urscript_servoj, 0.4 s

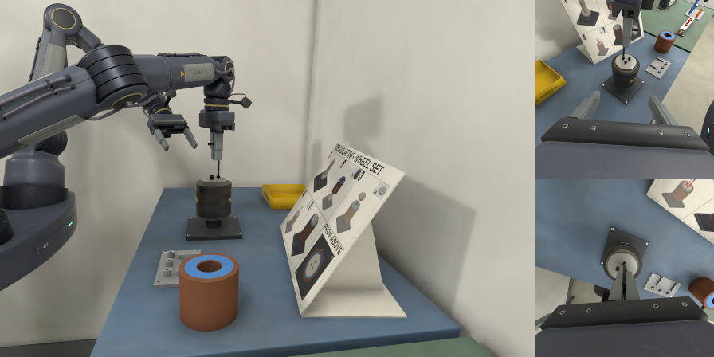R joints -15 67 54 47 -61 98 -154, 552 74 217, 0 0 -100, 44 -90 0, 4. L joints -9 8 -34 115 51 53 65, 446 221 224, 45 -65 -61, -82 -57 0, 88. Torso joints 512. Base. Camera 520 -819 363, 19 96 -23, 98 -19 4
servoj([-0.2628, 1.1667, 0.9478, 0.8256, -1.0647, 1.7176, -2.6950]) # right
rq_move(245) # right
servoj([-0.1654, 0.1476, -0.5966, 2.0137, 0.8885, 0.9173, 1.1345]) # left
rq_move(51) # left
set_torso([0.512])
set_base([0.000, 0.000, 0.0000])

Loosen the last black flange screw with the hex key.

servoj([-0.2810, 1.1542, 0.9405, 0.7971, -1.0552, 1.7424, -2.6609]) # right
rq_move(254) # right
set_base([0.000, 0.000, -0.0001])
